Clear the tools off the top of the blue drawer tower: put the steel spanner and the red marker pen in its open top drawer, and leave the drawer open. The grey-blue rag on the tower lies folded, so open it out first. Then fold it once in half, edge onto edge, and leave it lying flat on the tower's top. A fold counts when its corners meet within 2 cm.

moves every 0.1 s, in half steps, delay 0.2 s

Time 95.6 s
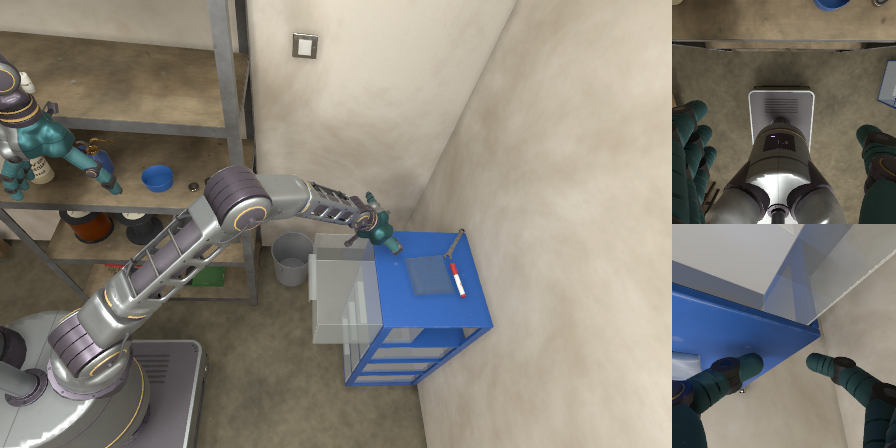C553 R585787450551578535447497585056t500458717i537664706m500543723r463664706e468651370 L341716422500600500600500505202t500620732i537383734m500383734r463383734e269610339

R475498498t500500499
Rt500500499
Rt500500499
R498496499
R504480500t500497507m500504508
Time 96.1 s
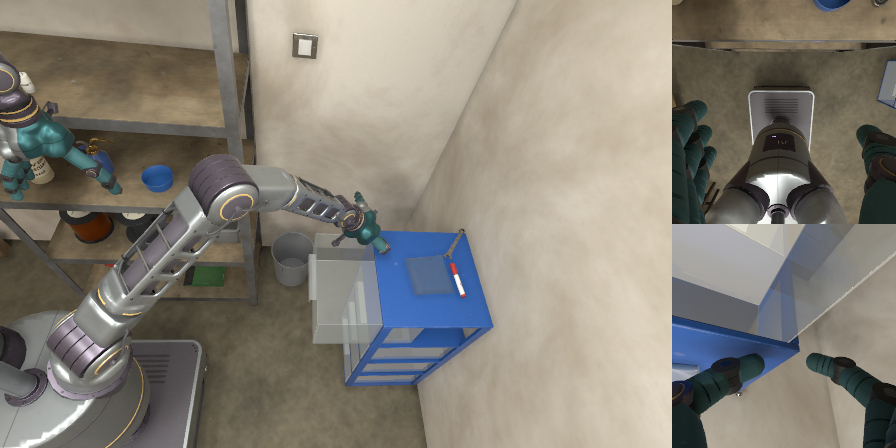C553 R576788450551579534447497585055t500460715i537664706m500543723r463664706e462646372 L341716422500600500600500505202t500620732i537383734m500383734r463383734e269610339

R522448500t500497512m500509512
R547430503499498502500t500485515m500514510
R570444504498494504500t500479511m500516505
R587466505500490504500t500476506m500517501e563550479
R595478506500490504500t500477502m500518500e570564484
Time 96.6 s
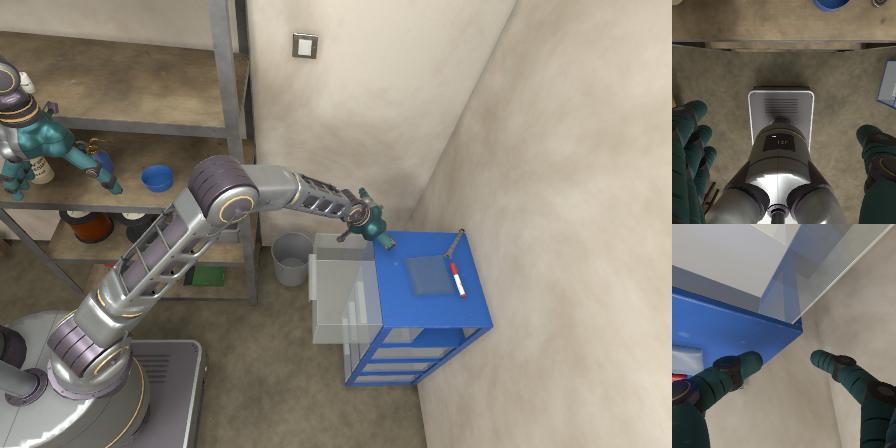C553 R581780450550580534447497585070t500454726i537664706m500552734r463664706e463645369 L341716422500600500600500505202t500620732i537383734m500383734r463383734e269610338

R597478507503490503500t500479500m500518500e571574487
R598476505504490502500t500480500m500518500
R592478504504490502500t500480500m500518500
R581482504504492500500t500481500m500518500
R570486504505492498500t500482500m500518500
